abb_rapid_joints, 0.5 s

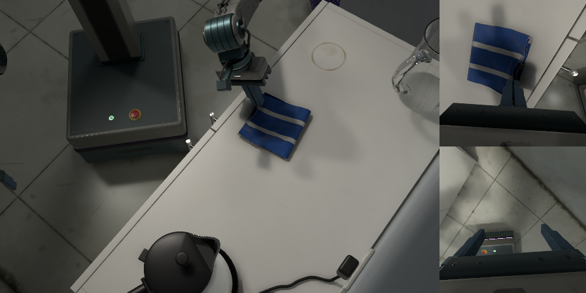R joints 24 0 88 0 -112 0, 599 -240 699, 0 0 -100, 0 -100 0, 110. L joints 12 39 115 24 -108 -17, 521 471 826, 28 27 -92, -39 -85 -37, 2. Torso joints 660. Camera 1101 413 1839, -42 -4 -91, 10 99 -9
T_ROB_R: MoveAbsJ [24.1,0.0,87.7,-0.1,-111.8,0.0], vmax, fine, tool0;
T_ROB_R: g_MoveTo 110.0;
T_ROB_L: MoveAbsJ [11.5,38.8,115.0,23.8,-107.9,-17.1], vmax, fine, tool0;
T_ROB_L: g_MoveTo 1.7;
Set_torso [660.0];

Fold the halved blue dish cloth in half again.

T_ROB_L: MoveAbsJ [11.6,38.9,115.0,24.0,-108.0,-17.1], vmax, fine, tool0;
T_ROB_L: g_MoveTo 19.7;
